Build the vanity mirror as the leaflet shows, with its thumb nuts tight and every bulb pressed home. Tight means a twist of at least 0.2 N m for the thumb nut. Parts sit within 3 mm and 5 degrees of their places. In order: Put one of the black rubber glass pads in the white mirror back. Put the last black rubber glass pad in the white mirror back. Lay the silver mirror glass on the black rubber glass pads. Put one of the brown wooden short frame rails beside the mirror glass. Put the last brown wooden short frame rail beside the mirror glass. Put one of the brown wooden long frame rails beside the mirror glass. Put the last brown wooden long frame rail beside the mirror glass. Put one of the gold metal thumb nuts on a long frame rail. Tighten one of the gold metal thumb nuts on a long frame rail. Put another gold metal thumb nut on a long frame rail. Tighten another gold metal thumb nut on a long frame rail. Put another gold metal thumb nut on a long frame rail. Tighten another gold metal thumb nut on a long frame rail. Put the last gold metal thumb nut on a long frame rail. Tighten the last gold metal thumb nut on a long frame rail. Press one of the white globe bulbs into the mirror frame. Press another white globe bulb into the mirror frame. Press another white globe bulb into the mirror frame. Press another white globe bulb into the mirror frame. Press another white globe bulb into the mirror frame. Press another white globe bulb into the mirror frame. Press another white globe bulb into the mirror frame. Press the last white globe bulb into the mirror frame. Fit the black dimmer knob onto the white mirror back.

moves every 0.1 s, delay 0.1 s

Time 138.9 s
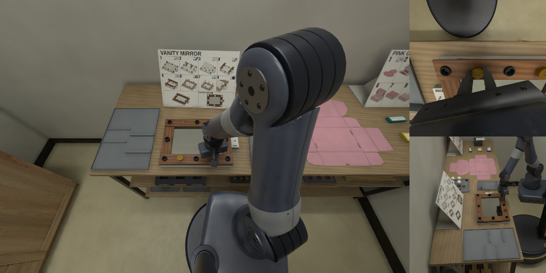C558 R507672324500600500402500481025e524538291

R501499499500555500500
R501499499500556500500
R501499499500556500500
R500499499500555500500
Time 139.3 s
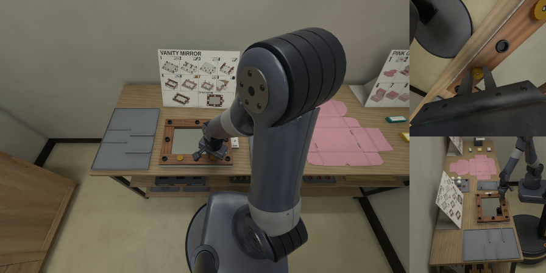C558 R507672324500600500420500561025e524538291

R500499499500555500500
R500499499500555500500
R501499499500556500500
R501499499500556500500
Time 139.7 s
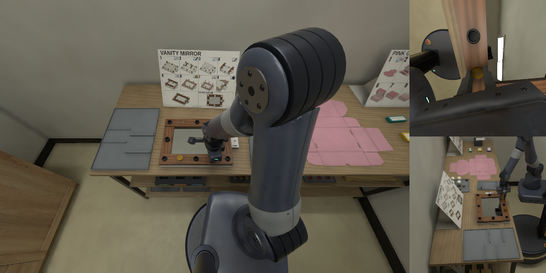C558 R507672324500600500491500600025e524538291

R501499500500553500500
R500499500500534500500
R500499500
hold
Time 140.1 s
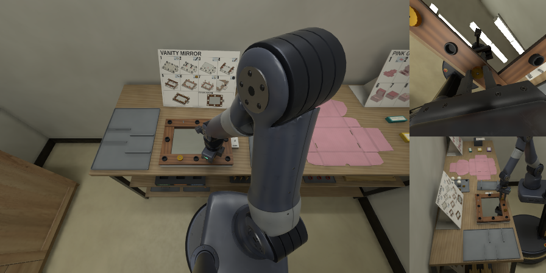C558 R507672324500600500550500587026e524538291

hold
R501499500500500500514
R501499500500500500511
hold
hold
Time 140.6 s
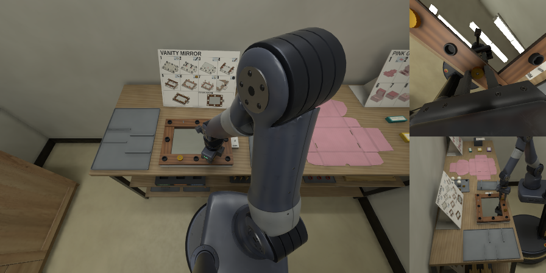C558 R507672324500600500550500587036e524538291

R502494501
R504484503500499501500
R511479512500492501500
R523479527500481500500
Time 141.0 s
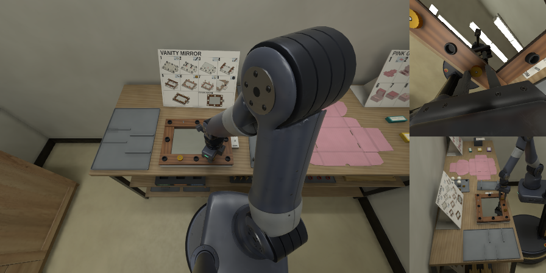C558 R508669325500600500549500587036e526536289

R532486539500472500500
R537495544500467500500
R537501546500465499500
R537502548501464499500
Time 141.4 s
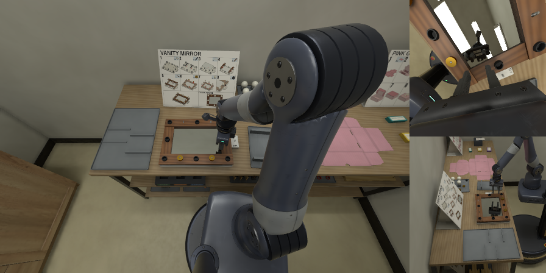C558 R520663340499600499513501599036e533536292

R536501548501464500500
R538500548500463500500
R539499547500463500500
R537500546501464500500
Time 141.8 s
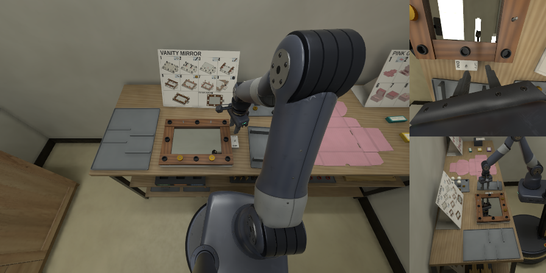C558 R536664362499600499459500591036e539543305

R537500546501465500500
R538500548501464499500
R538499548501464499500
R538499547501464500500
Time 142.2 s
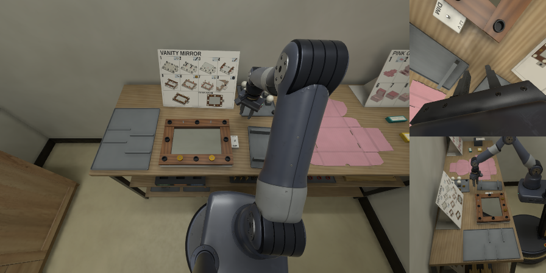C558 R552664383500600499418500557036e547553317

R536503544501467500500
R534510541500471500500
R526516531500479500500
R515518518501490500500
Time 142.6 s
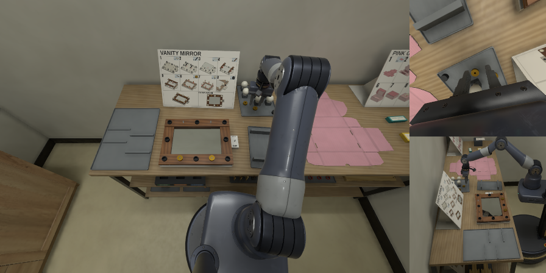C558 R568666403499600499401500511036e555569329

R507513509
R502505503501500499500
hold
R499499499
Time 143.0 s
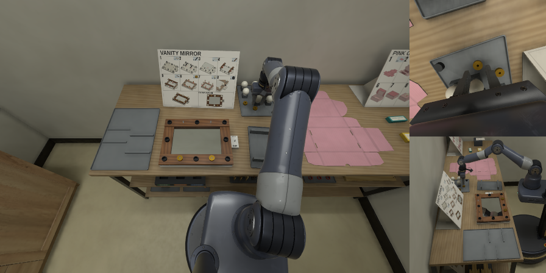C558 R572671408500600499400500502036e558577333

hold
hold
hold
R499499498
hold
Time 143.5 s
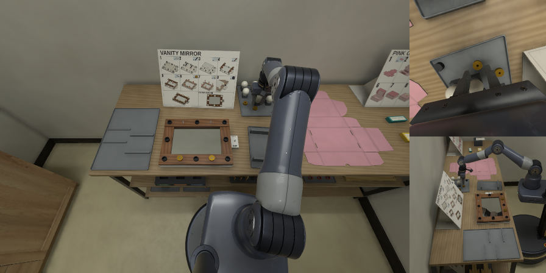C558 R572671408500600500400500502036e558577333

hold
hold
R501506500
R501514500
R501518500
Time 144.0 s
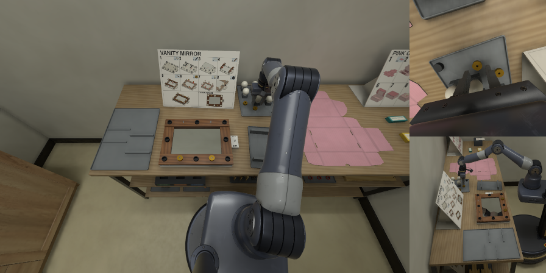C558 R572672408500600500400500502036e557577333

R501516500501500500500
R500513500
R500510499
R500506499
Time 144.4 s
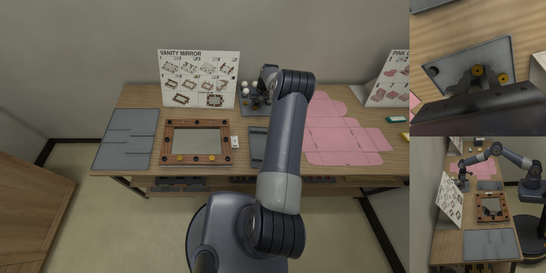C558 R572680409500600500400500502036e558581335

hold
hold
R500499499500500500463
hold
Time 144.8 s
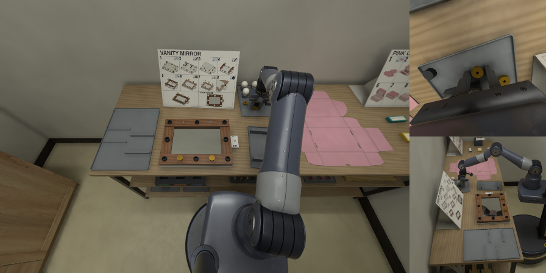C558 R572681408500600500400500502036e558582336

hold
hold
hold
hold
R500487499
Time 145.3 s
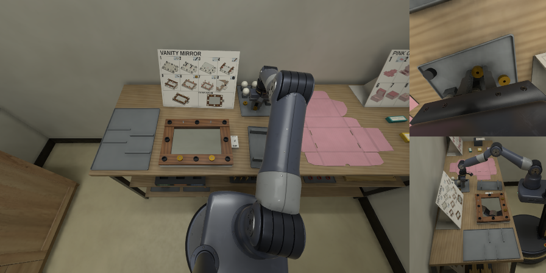C558 R572681409500600500400500502025e558582336

R498475498500497500500
R485464493500484500500
R470463488500470500500
R456475485500457500500
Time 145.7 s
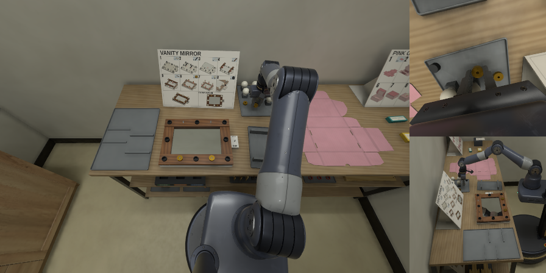C558 R569672407500600500400500491025e556575333

R446491482500447500500
R442498481500443500500
R442498480500444500500
R442499479499444500500
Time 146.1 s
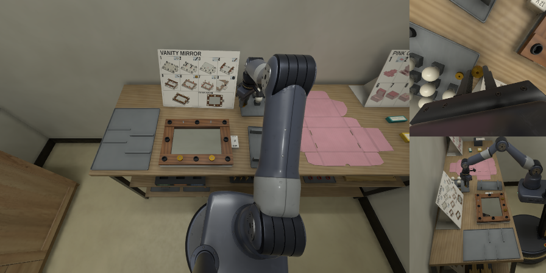C558 R547666400500600501434501425025e545564327

R441499479500443500500
R440498480500443501500
R441497480500443501500
R441498480500443500500
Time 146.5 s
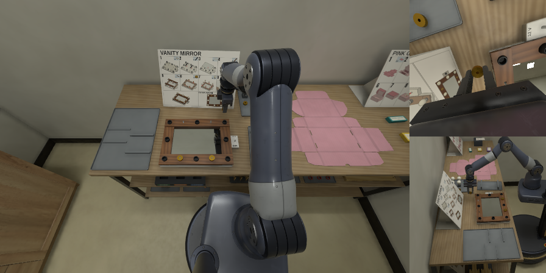C558 R521666392500600500513500401025e532559322

R443499481500443500500
R443500481500443500500
R445499481500444501500
R445499482500444501500
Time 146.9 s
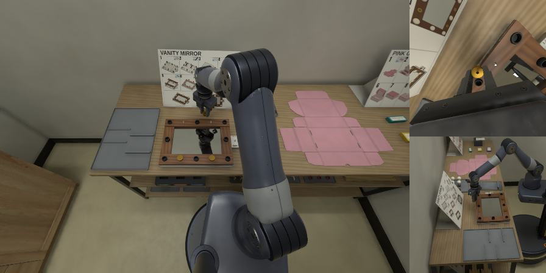C558 R495666383500600500584500446025e519558318

R449499484500449500500
R460499488500461500500
R473499491500473501500
R488499495500486501500
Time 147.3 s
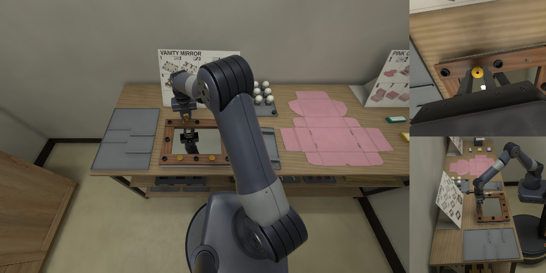C558 R473666376501600500598499518025e508560315

hold
hold
R501499500
R501500500
R502503500
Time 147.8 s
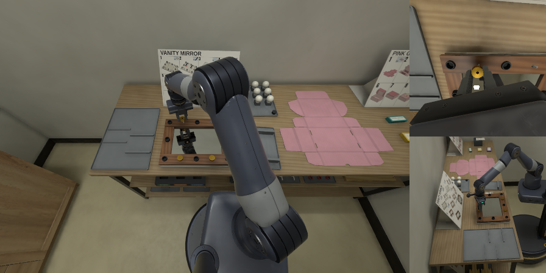C558 R470666375500600500595500531025e507561314

R502506501
R502507501
R502507500
R501506499
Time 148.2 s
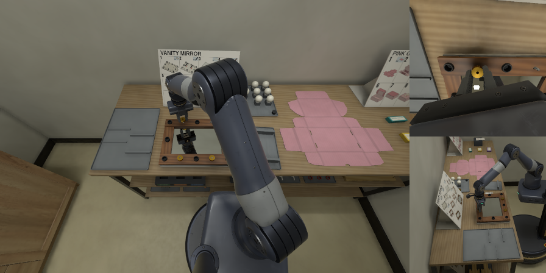C558 R470668376500600500595500530025e506562315

R501506499500505500500
R501503499500525500500
R501501499500547500500
R500501499500558500500
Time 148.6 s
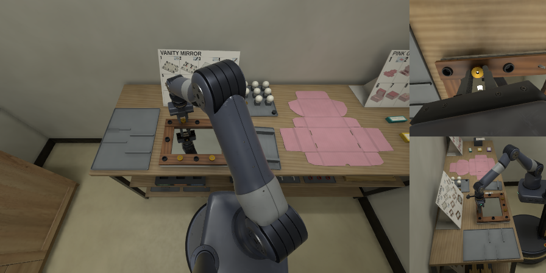C558 R470671376500600500599500515025e506563316

R500501500500558500500
R500501500500558500500
R501501500500560500500
R501501500500560500500
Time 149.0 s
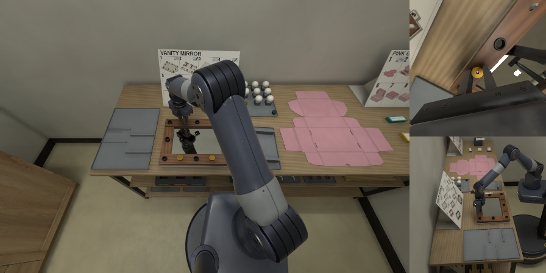C558 R470671376500600500575500434025e506564316

R501501500500560500500
R501501500500559500500
R502500501500558500500
R502501501500559500500
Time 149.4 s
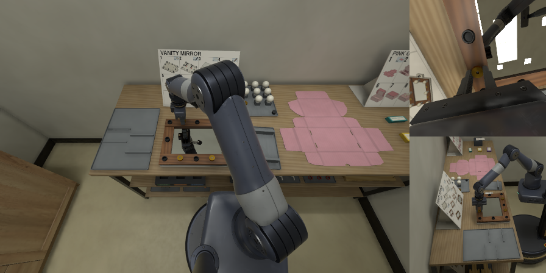C558 R470671377500600500494500400025e506564317

R502501501500560500500
R502501501500559500500
R502500501500560500500
R502500500501560500500
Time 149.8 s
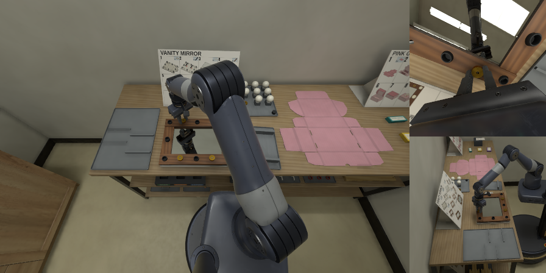C558 R470671377500600500418500442025e506564317

R502500500501559500500
R502500500500559500500
R502500500500559500500
R502500500500558500500
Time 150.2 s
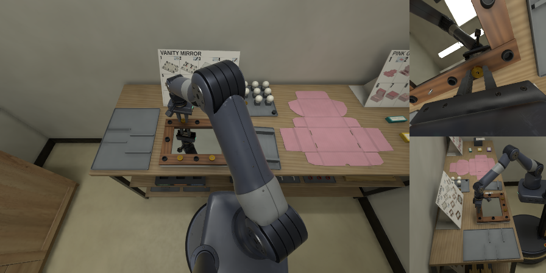C558 R471671377500600500404500529025e506564317

R502500500500559500500
R502500500501559500500
R501500499501559500500
R501500499500559500500
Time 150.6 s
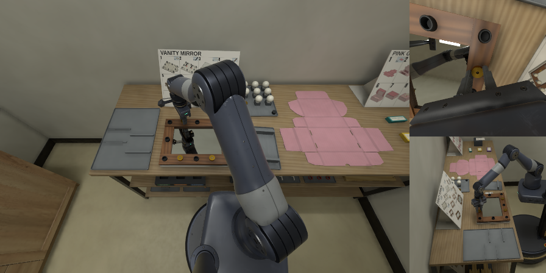C558 R471671377500600500462500593025e506564317

R501500499500559500500
R500500500500558500500
R500500500500554500500
R500500500500534500500
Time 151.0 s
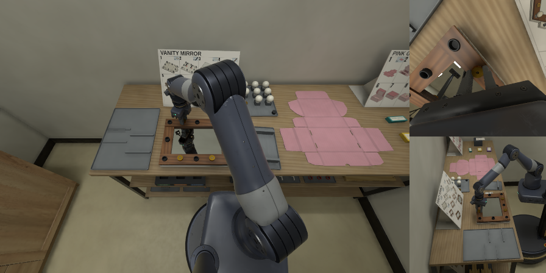C558 R471671376500600500549500587025e506564317

hold
hold
R501500500501500500500
hold
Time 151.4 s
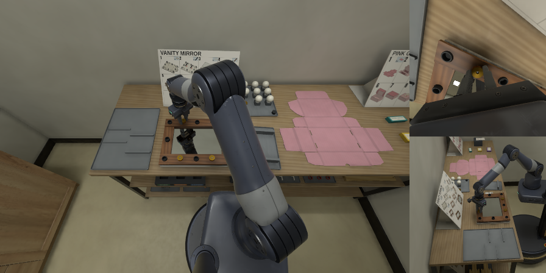C558 R471671376500600500573500569025e506564317

hold
R500500501500475500514
R500500501500450500509
R500500500500441500500
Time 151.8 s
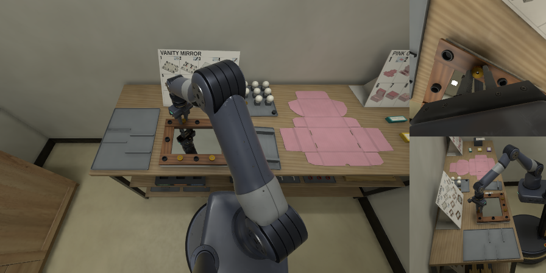C558 R470671377500600500553500585035e506564317

R501499499501441500500
R501499499501441500500
R501499499500441500500
R500499499500441500500
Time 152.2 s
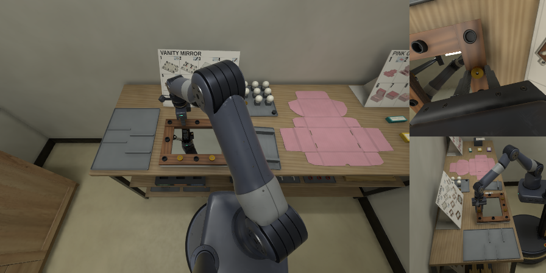C558 R471671377500600500477500597034e506564317

R500499499500442500500
R500498499500442500500
R501499499500442500500
R501499499500441500500
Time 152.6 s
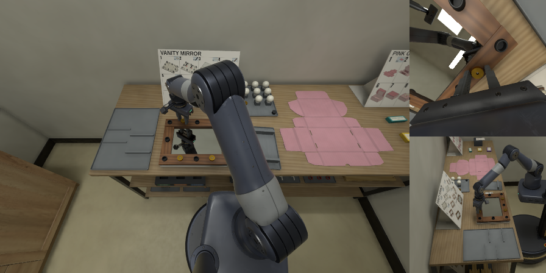C558 R470671377500600500410500544034e506564317

R502499499500441500500
R501499500500441500500
R501499500500442500500
R501499499500441500500
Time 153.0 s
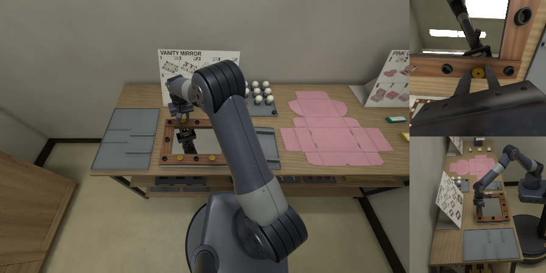C558 R471671377500600500410500457034e506564317

R501499499500442500500
R501499499500440500500
R501499499501441500500
R501499499501442500500
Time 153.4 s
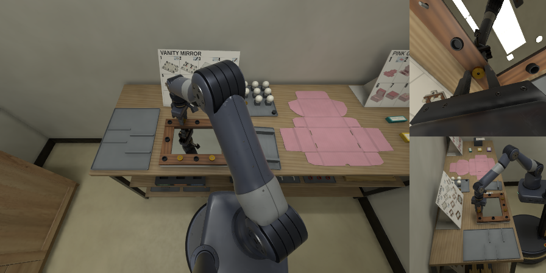C558 R471671377500600500478500402034e506564317

R501499499500441500500
R500499499500441500500
R500499499500441500500
R501499499500441500500
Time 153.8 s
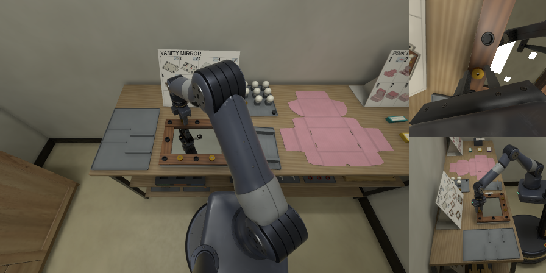C558 R471671377500600500562500422034e506564317

R501500499500441500500
R501500499500441500500
R500499499501445500500
R500499499501466500500
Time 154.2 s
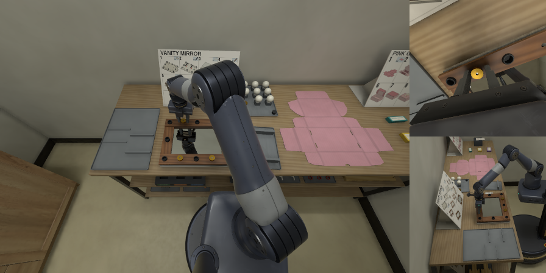C558 R471671376500600500600500500034e506564317

R500499499500493500483
R501499499500523500500
R501499500500547501500
R502499500500557501500
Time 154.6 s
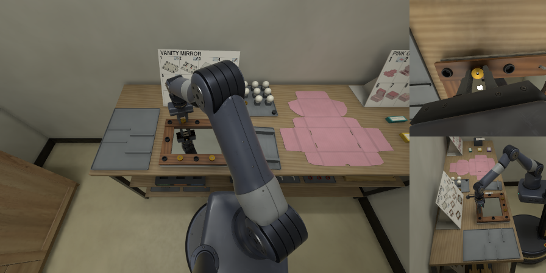C558 R470671376500600500599500514025e506564316

R502499500500558500500
R502499500500559500500
R501499500500559500490
R501499500500559500500
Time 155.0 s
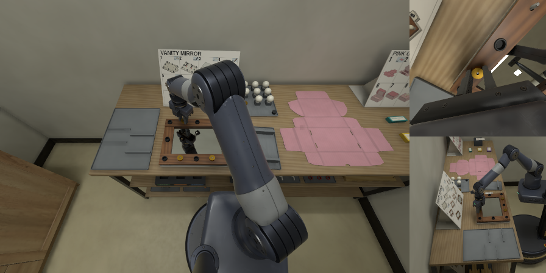C558 R470671376500600500574500433025e506564317

R501499500500559500500
R502499500500559500500
R502499500500558500500
R502499500500559500500
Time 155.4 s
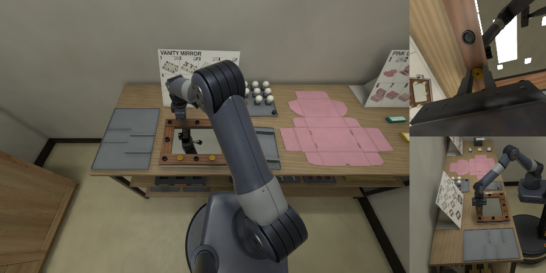C558 R470671377500600500494500400025e506564317

R501499500500559500500
R501499500500559500500
R501499500500559500500
R501499500500559500500
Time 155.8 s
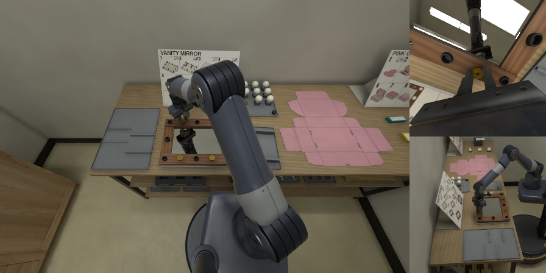C558 R470671376500600500418500443025e506564317

R502499500500559500500
R502499500500559500500
R502499500500559500500
R502500500500559500500
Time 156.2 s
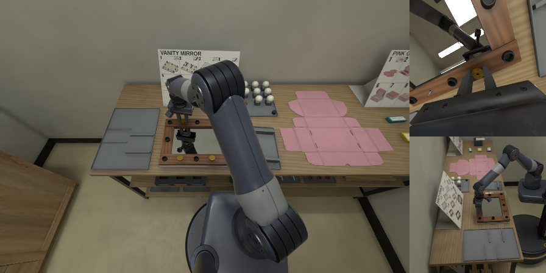C558 R471671376500600500404500528025e506564317

R502499500500558500500
R502499500500559500500
R502499500500559500500
R502499500500559500500
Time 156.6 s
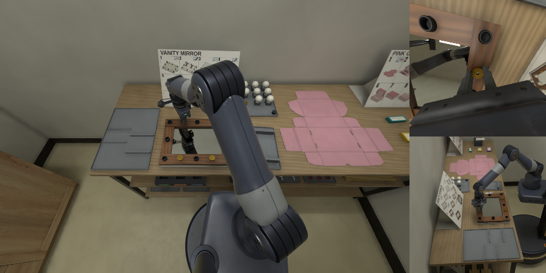C558 R471671376500600500462500593025e506564317

R502499500500559500500
R502499500500559500500
R502499500500556500500
R502499500500535500500
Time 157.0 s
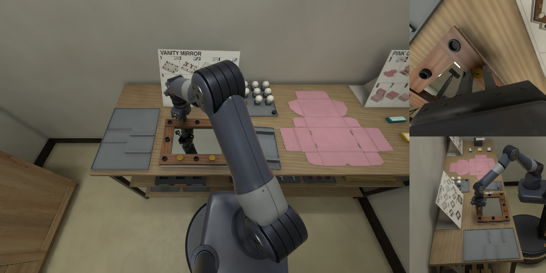C558 R471671376500600500548500588025e506564317

hold
hold
hold
R502499500500475500514
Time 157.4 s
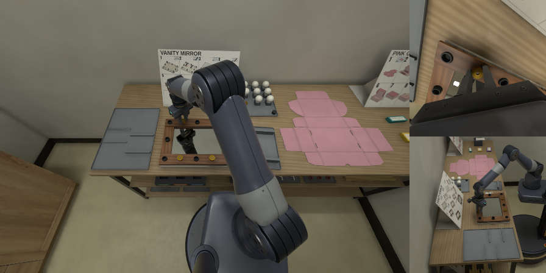C558 R470671376500600500573500569025e506564317

R502499500500450500510
R501499499500442500500
R500499499500441500500
R500499499500441500500
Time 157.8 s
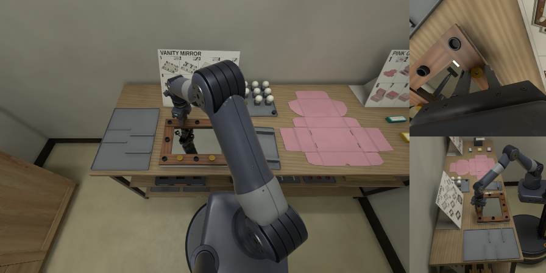C558 R471671377500600500522500598035e506564317

R501499499500440500500
R501499499500441500500
R501499499500441500500
R500499500500442500500
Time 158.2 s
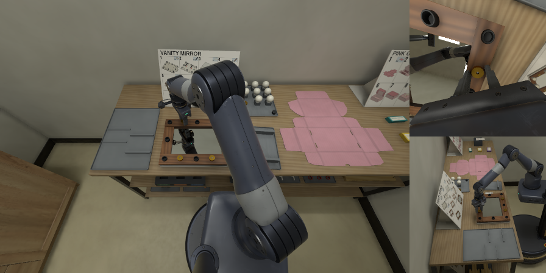C558 R471671377500600500437500577035e506564317

R500499500500442501500
R501500499500441501500
R502500499500442500500
R501499499501442500500
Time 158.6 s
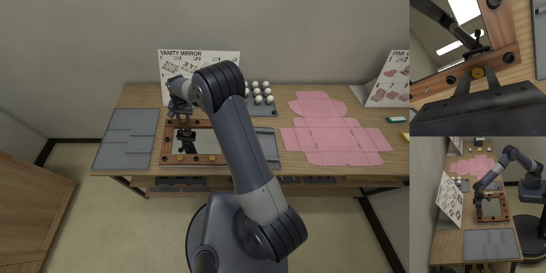C558 R471672377500600500400500499035e506564317

R500499499500441500500
R500499499500441500500
R501499499500442500500
R501499499501441500500
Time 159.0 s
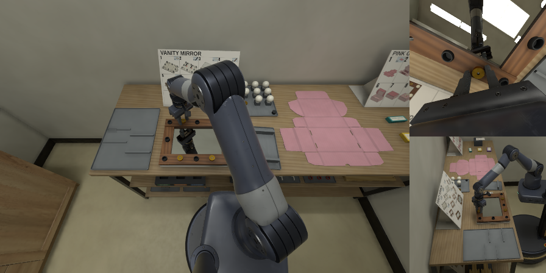C558 R471672377500600500437500422035e506564317

R501499499501441500500
R501499499500441500500
R501499499500442500500
R500499499500442500500
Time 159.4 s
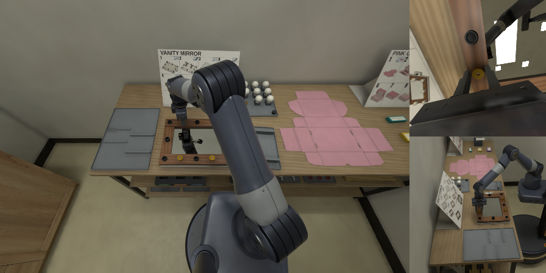C558 R471672377500600500523500403035e506564317

R500498499500441500500
R500499499501442500500
R501499499501442500500
R501499499500441500500
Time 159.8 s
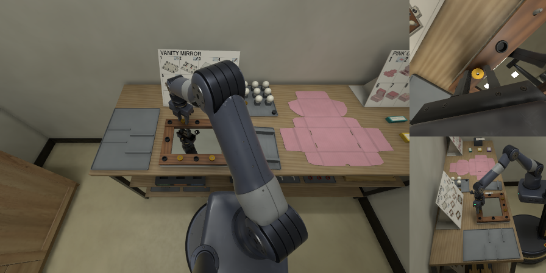C558 R471671377500600500590500457035e506564317

R501499500500446500500
R500499500500466500500
R500499499500493500482
R501500499500523500500
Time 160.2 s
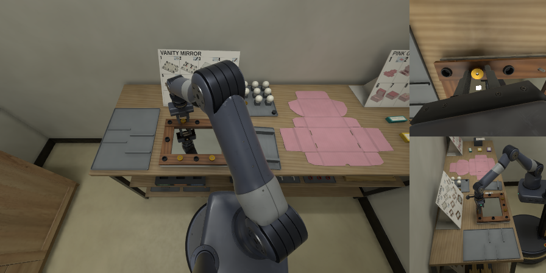C558 R470671377500600500596500528035e506564317

R501500499500547500500
R501499499500557500500
R501499499500560500500
R501500499500559500500
